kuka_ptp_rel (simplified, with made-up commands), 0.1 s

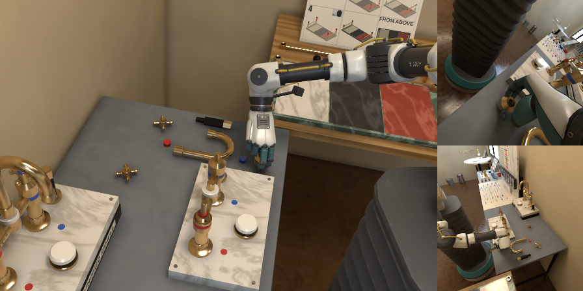R joints -10 57 81 96 -82 -105, 257 -473 30, 0 0 -100, 1 100 0, 34, tips 15 22 124, 24 70 125, 6 71 125, -10 41 58, -21 40 53. Torso joints 449. Base. Camera 531 430 938, -12 -72 -69, -99 8 8

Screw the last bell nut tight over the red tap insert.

PTP_REL {A1 -1.99, A2 2.39, A3 4.07, A4 1.93, A5 2.17, A6 2.84}
GRIP(19.4)
SET_little({little_x -0.2, little_y 0.4, little_z -0.9})
